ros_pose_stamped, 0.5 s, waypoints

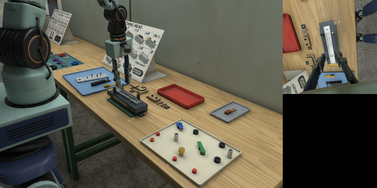R 414 104 113, 9 0 -100, -99 -9 -9, 39. Base. Camera -107 -693 522, 55 71 -45, 79 -61 1
pose: {position: {x: 0.4141, y: 0.1042, z: 0.1128}, orientation: {x: -0.739, y: 0.673, z: -0.033, w: 0.031}}
gripper: {position: 0.0389}
base: {forward: 0.0000, left: 0.0000, turn_left: 0.000}

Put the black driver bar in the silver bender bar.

pose: {position: {x: 0.4236, y: 0.2170, z: 0.1138}, orientation: {x: -0.913, y: 0.408, z: -0.021, w: 0.010}}
gripper: {position: 0.0360}
base: {forward: -0.0004, left: -0.0004, turn_left: 0.000}
